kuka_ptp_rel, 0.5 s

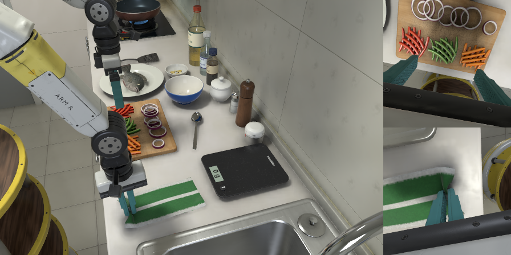R joints -7 37 -13 116 -2 26 84, 547 -184 834, 3 0 -100, -100 -7 -3, 7. L joints -7 25 -3 105 -10 52 11, 574 139 985, 0 0 -100, 0 -100 0, 110. Camera 568 -696 1505, 22 74 -63, 96 -29 -1

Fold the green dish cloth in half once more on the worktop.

R: PTP_REL {A1 -0.28, A2 -0.89, A3 -0.19, A4 -0.52, A5 -0.03, A6 1.41, A7 -0.01}
R: GRIP(7.8)
L: PTP_REL {A1 -0.01, A2 -0.06, A3 0.00, A4 0.07, A5 -0.01, A6 -0.02, A7 0.01}
